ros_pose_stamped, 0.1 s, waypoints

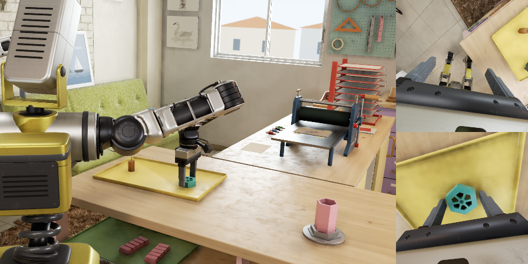R 373 -440 23, 0 0 -100, -81 59 1, 73. L 402 35 296, 0 0 -100, 0 -100 0, 110. Base. Camera -1055 -187 569, 95 -19 -25, -19 -98 4
right_pose: {position: {x: 0.3729, y: -0.4404, z: 0.0233}, orientation: {x: 0.453, y: -0.891, z: -0.002, w: 0.001}}
right_gripper: {position: 0.0730}
left_pose: {position: {x: 0.4022, y: 0.0350, z: 0.2962}, orientation: {x: 1.000, y: 0.001, z: 0.000, w: 0.000}}
left_gripper: {position: 0.1100}
base: {forward: 0.0000, left: 0.0000, turn_left: 0.000}

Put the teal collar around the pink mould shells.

right_pose: {position: {x: 0.3736, y: -0.4403, z: 0.0194}, orientation: {x: 0.454, y: -0.891, z: -0.001, w: 0.000}}
left_pose: {position: {x: 0.4022, y: 0.0351, z: 0.2962}, orientation: {x: 1.000, y: 0.001, z: 0.001, w: 0.000}}
